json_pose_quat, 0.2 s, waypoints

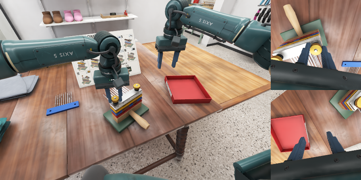R 538 -293 217, 0 0 -100, 14 99 0, 55. L 454 -41 156, 0 0 -100, 9 100 0, 29. Base. Camera 110 -23 488, 73 -21 -65, -28 -96 0
{"right": {"position": [0.538, -0.293, 0.217], "rotation": [0.001, -0.072, -0.997, 0.001], "gripper": 0.055}, "left": {"position": [0.454, -0.041, 0.156], "rotation": [0.001, 0.046, 0.999, 0.000], "gripper": 0.029}, "base": [0.000, 0.000, 0.000]}

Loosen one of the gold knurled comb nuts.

{"right": {"position": [0.538, -0.292, 0.217]}, "left": {"position": [0.454, -0.041, 0.154], "rotation": [0.001, -0.205, 0.979, 0.000], "gripper": 0.000}}
